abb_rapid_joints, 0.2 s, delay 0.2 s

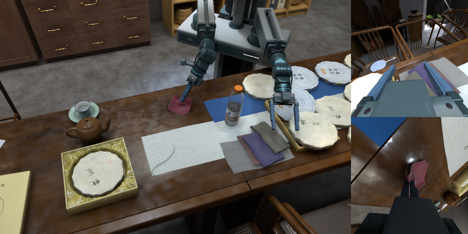R joints -25 29 29 -28 -72 -57, 577 -43 27, 46 -28 -84, 88 0 48, 3. L joints 24 3 18 0 -26 0, 630 433 123, 82 37 -44, 41 -91 0, 80. Torso joints 498. Camera 1500 399 982, -61 -32 -73, -46 89 0
T_ROB_R: MoveAbsJ [-24.8,29.0,29.0,-28.0,-72.1,-56.7], vmax, fine, tool0;
T_ROB_R: g_MoveTo 2.7;
T_ROB_L: MoveAbsJ [24.4,3.3,18.3,0.1,-25.8,-0.1], vmax, fine, tool0;
T_ROB_L: g_MoveTo 80.0;
Set_torso [498.0];

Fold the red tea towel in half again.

T_ROB_R: MoveAbsJ [-24.9,28.0,28.0,-27.9,-72.3,-56.7], vmax, fine, tool0;
T_ROB_R: g_MoveTo 0.0;
